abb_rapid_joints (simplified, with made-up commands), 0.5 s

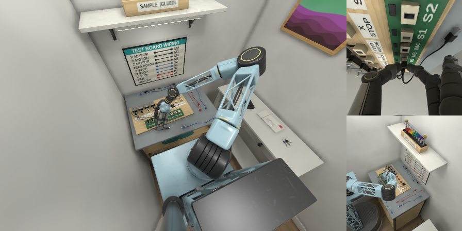R joints 57 70 62 128 -54 28 -145, 533 117 73, -4 59 -80, -100 -6 1, 10, tips 0 -18 175, 30 107 171, 0 15 177, -30 94 177. Torso joints 612. Base. Camera 4 177 900, 50 -20 -84, -37 -93 0
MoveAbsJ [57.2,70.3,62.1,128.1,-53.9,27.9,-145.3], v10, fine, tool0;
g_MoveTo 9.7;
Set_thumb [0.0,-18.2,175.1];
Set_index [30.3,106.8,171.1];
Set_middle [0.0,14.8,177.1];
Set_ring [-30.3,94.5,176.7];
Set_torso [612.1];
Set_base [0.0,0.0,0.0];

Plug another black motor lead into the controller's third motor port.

MoveAbsJ [56.9,70.5,61.6,127.9,-54.3,27.6,-145.3], v10, fine, tool0;
g_MoveTo 0.0;
Set_thumb [0.0,-9.2,171.6];
Set_index [30.3,107.9,170.0];
Set_middle [0.0,-0.2,171.1];
Set_ring [-30.3,94.1,176.5];
Set_base [0.1,0.0,0.0];
